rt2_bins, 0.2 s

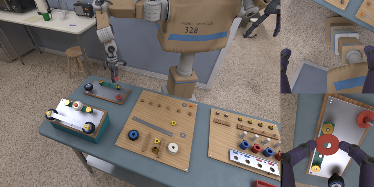R 106 -525 994, 0 0 -100, 97 -23 0, 38, tips 0 -27 146, 0 28 147. L 282 200 1341, 0 0 -100, 0 -100 0, 126, tips 0 75 146, 0 -74 147. Base. Camera 915 -449 1653, -70 8 -71, 11 99 0

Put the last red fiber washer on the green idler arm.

0 119 112 126 128 128 122 208 128 128 128 128 128 128 128 128 128 128 128 128 0 128 128 128 128 128 128 128 128 128
